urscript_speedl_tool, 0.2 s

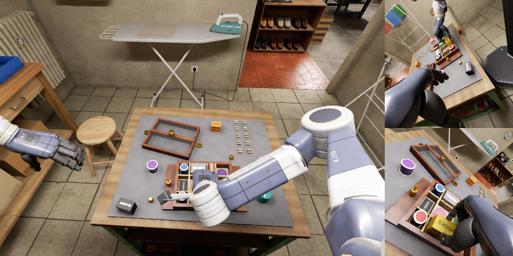R 22 599 256, 0 100 0, 1 0 100, 16, tips 15 25 124, 15 68 125, 7 45 63, -10 43 56, -22 42 51. L -396 486 283, 0 100 0, -100 0 -6, 96, tips 15 12 123, 21 -106 124, 4 -106 125, -13 -107 122, -28 -104 102. Base. Camera 697, 0 74 67, 100 0 0

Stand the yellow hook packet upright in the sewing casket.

speedl(in_tool([-0.001, 0.000, 0.025, -0.01, 0.00, -0.04]), a=5) # right
rq_move(253) # right
set_thumb([0.000, 0.000, 0.000]) # right
set_index([0.000, 0.000, 0.000]) # right
set_middle([0.000, 0.000, 0.000]) # right
set_ring([0.000, 0.000, 0.000]) # right
set_little([0.000, 0.000, 0.000]) # right
speedl(in_tool([0.000, 0.000, 0.000, 0.00, 0.00, 0.00]), a=5) # left
rq_move(0) # left
set_thumb([0.000, 0.000, 0.000]) # left
set_index([0.000, 0.000, 0.000]) # left
set_middle([0.000, 0.000, 0.000]) # left
set_ring([0.000, 0.000, 0.000]) # left
set_little([0.000, 0.000, 0.000]) # left
set_base([0.000, 0.000, 0.00])
